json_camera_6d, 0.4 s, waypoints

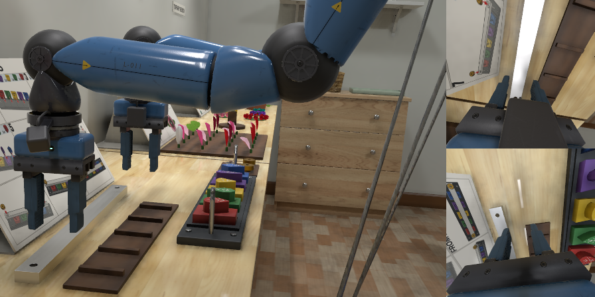R -160 29 968, -5 98 19, 100 6 -7, 42. L -234 100 700, -5 98 19, 100 6 -7, 48. Camera 1016, 5 -98 -19
{"right": {"position": [-0.160, 0.029, 0.968], "rotation": [0.080, -0.185, 0.980, 0.996, 0.064, -0.069], "gripper": 0.042}, "left": {"position": [-0.234, 0.100, 0.700], "rotation": [0.081, -0.187, 0.979, 0.995, 0.064, -0.070], "gripper": 0.048}}

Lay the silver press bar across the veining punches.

{"right": {"position": [-0.211, 0.053, 0.939], "rotation": [0.080, -0.182, 0.980, 0.995, 0.067, -0.069], "gripper": 0.042}, "left": {"position": [-0.239, 0.122, 0.707], "rotation": [0.080, -0.187, 0.979, 0.995, 0.065, -0.069], "gripper": 0.045}}
